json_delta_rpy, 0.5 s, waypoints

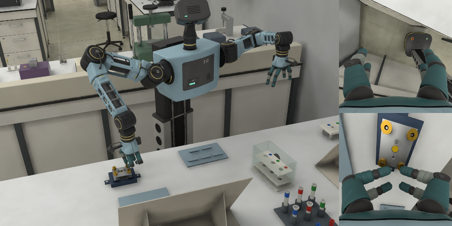R 234 -471 56, 1 3 -100, -99 12 -1, 14, tips 19 -15 109, 19 15 109, -19 15 109, -19 -15 109. L 278 402 211, 0 0 -100, 0 -100 0, 112, tips 19 66 131, 19 -66 131, -19 -66 131, -19 66 131. Base. Camera 1361 -1053 988, -72 50 -48, 59 81 -4

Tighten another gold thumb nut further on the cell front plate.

{"right": {"position": {"x": -24.2, "y": 2.2, "z": -7.4}, "rotation": {"roll": 0.2, "pitch": 0.4, "yaw": 38.9}, "grip": 0.13, "index": {"index_x": 0.0, "index_y": 0.1, "index_z": -0.1}, "middle": {"middle_x": 0.0, "middle_y": 0.1, "middle_z": -0.5}, "ring": {"ring_x": 0.0, "ring_y": 0.1, "ring_z": -0.5}}, "base": {"forward": -0.1, "left": 0.0, "turn_left": 0.0}}
